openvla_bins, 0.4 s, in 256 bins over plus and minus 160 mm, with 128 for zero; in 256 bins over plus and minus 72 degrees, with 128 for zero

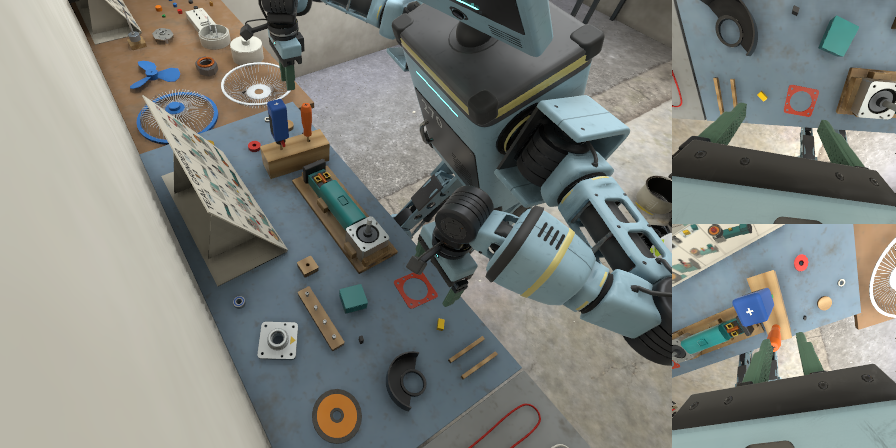R -124 -370 1013, -2 60 80, -39 -74 54, 34. L 197 107 790, -3 59 81, -39 -75 53, 100. Base. Camera 861, 3 -59 -81

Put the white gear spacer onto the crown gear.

94 87 168 128 128 128 79 128 128 128 128 128 128 232 128 128 128
